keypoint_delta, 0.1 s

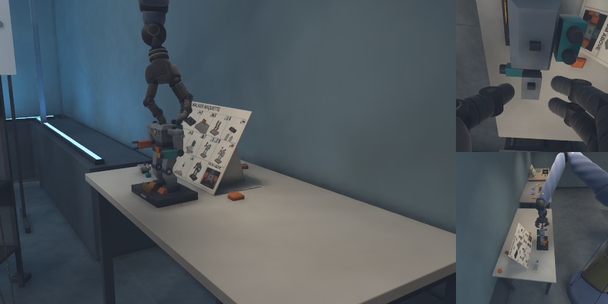R -171 172 1299, 21 93 -29, 82 -1 57, 44, tips 0 -34 177, 15 33 178, -15 33 178. Base. Camera 437, 0 21 98, 100 0 0

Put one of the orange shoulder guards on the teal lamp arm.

R499499500473501482529500520t500475506i500526505m500523504 B500500500
